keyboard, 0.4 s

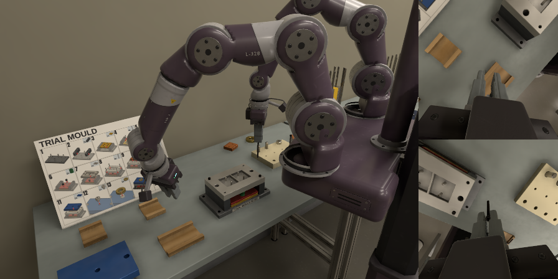R 161 459 927, 1 100 1, 28 -1 96, 9. L -131 495 664, 18 91 37, 90 0 -44, 14. Base. Camera 644, -2 44 90, 100 5 0

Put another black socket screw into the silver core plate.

R> a48 s64 x3
